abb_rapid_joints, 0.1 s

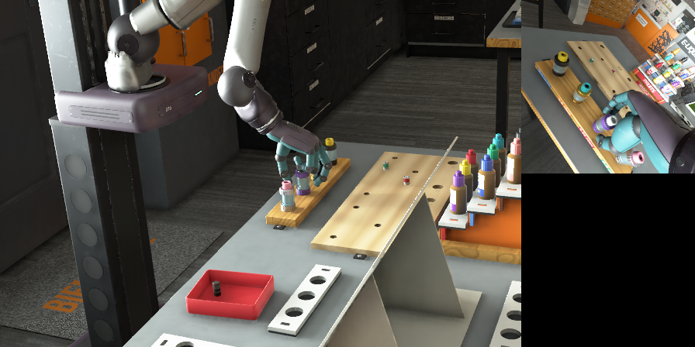R joints -22 60 -58 113 -72 -67 58, 507 -82 50, -2 1 -100, 89 46 -1, 41, tips 15 18 124, 24 74 125, 6 75 125, -10 40 66, -21 39 60. Torso joints 681. Base. Camera 1266 -1505 733, -48 79 -38, 87 49 -8
MoveAbsJ [-22.4,59.5,-58.2,112.9,-72.4,-67.1,58.3], vmax, fine, tool0;
g_MoveTo 41.4;
Set_thumb [14.6,18.2,124.0];
Set_index [24.3,74.3,124.8];
Set_middle [6.2,74.8,125.3];
Set_ring [-9.8,40.0,65.9];
Set_little [-21.0,38.8,59.5];
Set_torso [680.9];
Set_base [0.0,0.0,0.0];

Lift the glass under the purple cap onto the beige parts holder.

MoveAbsJ [-22.6,59.5,-58.3,113.2,-72.0,-66.6,58.8], vmax, fine, tool0;
Set_thumb [14.7,18.1,124.0];
Set_middle [6.2,74.7,125.2];
Set_ring [-9.9,40.5,65.3];
Set_little [-20.7,38.7,59.6];
